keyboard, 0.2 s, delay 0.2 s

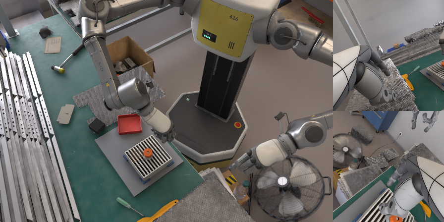R 8 906 527, 0 100 1, 84 0 -55, 27, tips 14 20 134, 17 81 136, 7 47 81, -11 43 72. L 247 809 365, -52 85 -5, 72 47 52, 23, tips 14 -23 134, 16 -78 135, 7 -47 80, -11 -43 72. Base. Camera 1026, 2 82 58, 100 -2 0

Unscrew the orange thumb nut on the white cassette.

R> a1 x1 L> a1 r1 B 23 -14 0.7
